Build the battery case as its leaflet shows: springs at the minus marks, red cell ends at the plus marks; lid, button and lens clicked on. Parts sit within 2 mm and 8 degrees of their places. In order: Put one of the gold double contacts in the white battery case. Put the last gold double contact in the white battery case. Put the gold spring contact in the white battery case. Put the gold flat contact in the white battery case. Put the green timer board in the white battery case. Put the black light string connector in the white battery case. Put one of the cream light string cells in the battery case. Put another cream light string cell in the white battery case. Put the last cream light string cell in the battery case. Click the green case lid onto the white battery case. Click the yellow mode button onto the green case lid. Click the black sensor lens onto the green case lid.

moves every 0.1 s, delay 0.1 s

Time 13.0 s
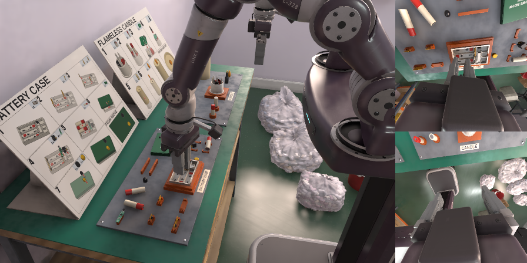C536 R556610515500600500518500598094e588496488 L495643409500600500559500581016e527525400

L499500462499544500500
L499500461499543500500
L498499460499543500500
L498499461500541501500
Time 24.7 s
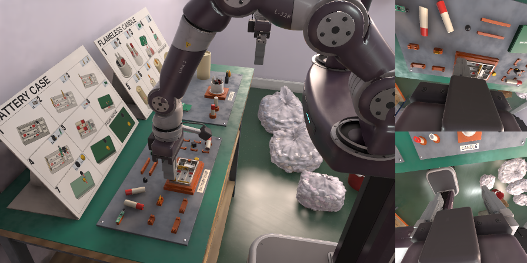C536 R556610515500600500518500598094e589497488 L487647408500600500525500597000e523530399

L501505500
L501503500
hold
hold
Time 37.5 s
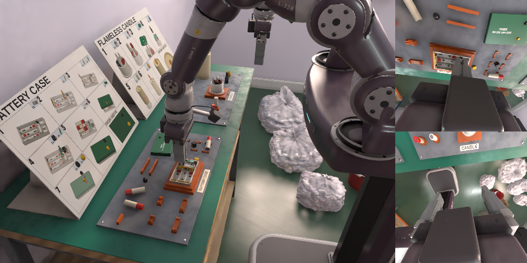C536 R556610515500600500518500598094e589497488 L494646424500600500524500597005e528529409

hold
hold
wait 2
L500500499
L500501498
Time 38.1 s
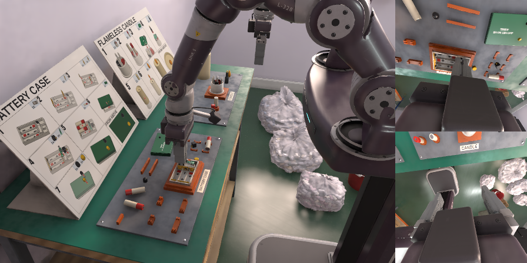C536 R556610515500600500518500598094e589497488 L494646424500600500524500597005e528530409

L500502499500501500500
L501503499
L501503500
L501503500
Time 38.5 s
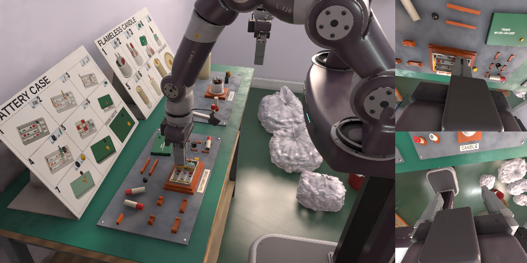C536 R556610515500600500518500598094e589497488 L494648424500600500525500597005e527531409

hold
hold
hold
L501500499500500500515
L501500499500500500507
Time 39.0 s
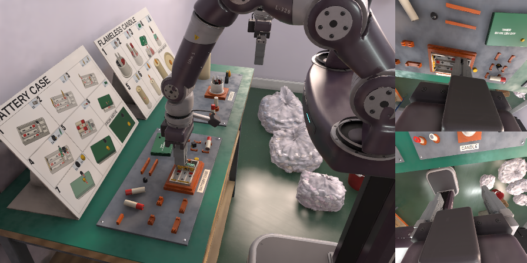C536 R556610515500600500518500598094e589497488 L494648424500600500525500597005e527531409

hold
hold
L500497499
L500495499
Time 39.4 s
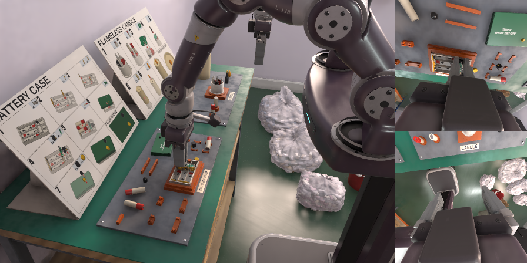C536 R556610515500600500518500598094e589497488 L494649424500600500525500597012e527532409

L502491504500497500510
L504488511500492500500
L506488523500483500500
L510492536501472500500
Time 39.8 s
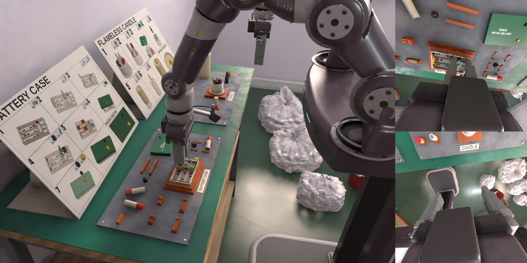C536 R556610515500600500518500598094e589497488 L494645426500600500520500598022e528529410

L513496542501466500500
L513499541500466500500
L510501534500472500500
L509504527501481500500
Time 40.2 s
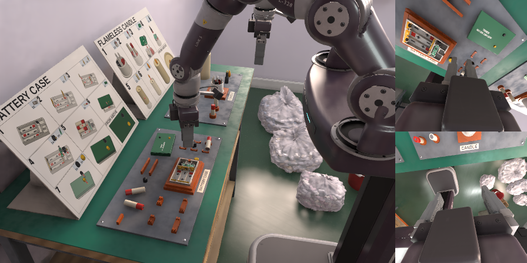C536 R556610515500600500518500598094e589497488 L498643442500600500476500597022e533530419

L506506517501490500500
L503507507501496500500
L501505501
L501503499
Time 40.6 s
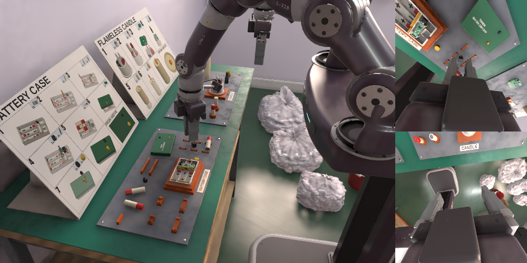C536 R556610515500600500518500598094e589497488 L500646450500600500459500591022e534533424

hold
hold
hold
L501504499
L501509498
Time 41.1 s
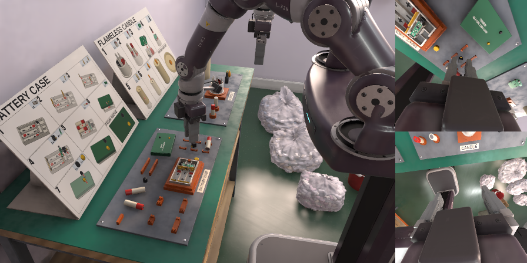C536 R556610515500600500518500598094e589497488 L500647450500600500459500591022e533534424

L501511499
L501509499
L502506499
L501504499500499500500
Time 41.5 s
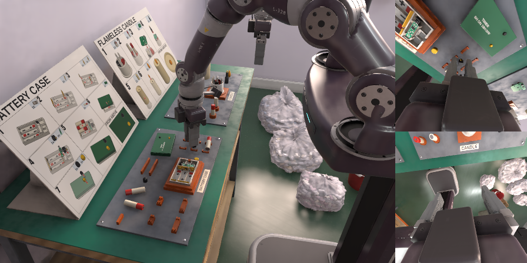C536 R556610515500600500518500598094e589497488 L501652450500600500459500591022e532537425

hold
L500500500500500500478
hold
L501499499
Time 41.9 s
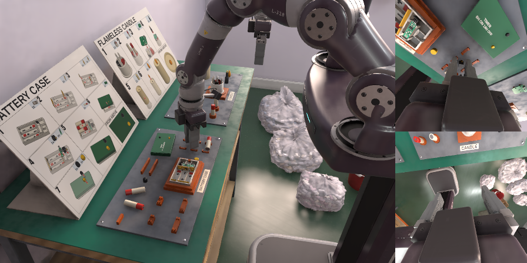C536 R556610515500600500518500598094e589497488 L501652450500600500458500591011e532538425

hold
L501498499
L501493499
L501486499500502500500
L501481497500514500500
